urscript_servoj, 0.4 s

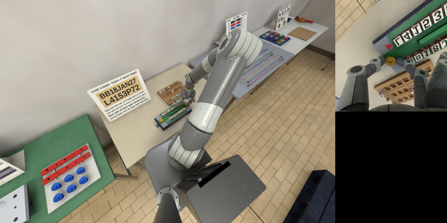R joints 65 42 29 116 -48 37 -78, 425 -309 73, 0 0 -100, 51 86 0, 27, tips 0 -28 176, 30 124 158, 0 23 178, -30 125 157. Torso joints 898. Base. Camera -1 122 872, 46 -26 -85, -50 -87 0
servoj([1.1375, 0.7342, 0.5123, 2.0226, -0.8363, 0.6444, -1.3546])
rq_move(209)
set_thumb([0.000, -0.028, 0.176])
set_index([0.030, 0.124, 0.158])
set_middle([0.000, 0.023, 0.178])
set_ring([-0.030, 0.125, 0.157])
set_torso([0.898])
set_base([0.000, 0.000, 0.0000])

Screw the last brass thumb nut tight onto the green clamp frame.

servoj([1.0887, 0.7174, 0.4576, 2.0227, -0.7629, 0.6226, -1.1269])
rq_move(241)
set_thumb([0.000, -0.005, 0.167])
set_index([0.030, 0.115, 0.166])
set_middle([0.000, -0.009, 0.162])
set_ring([-0.030, 0.113, 0.166])
set_base([0.000, 0.000, 0.0001])
